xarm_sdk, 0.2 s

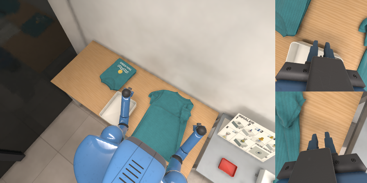R 611 -257 918, 38 0 -93, 47 -86 19, 22. L 523 442 972, 41 22 -88, 18 -97 -16, 20. Base. Camera 42 -5 2388, 34 25 -91, 58 -81 0
right.set_servo_cartesian([611.0, -256.7, 917.7, 168.5, -19.0, 32.2])
right.set_gripper_position(195)
left.set_servo_cartesian([522.9, 441.9, 971.7, -169.8, -26.3, 6.2])
left.set_gripper_position(177)
base.move(0.0, 0.0, 0.0)

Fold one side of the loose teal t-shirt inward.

right.set_servo_cartesian([595.3, -249.8, 916.3, 169.3, -18.8, 32.0])
right.set_gripper_position(394)
left.set_servo_cartesian([535.1, 424.0, 968.3, -170.5, -26.7, 6.5])
left.set_gripper_position(322)
base.move(0.1, 0.0, 0.0)
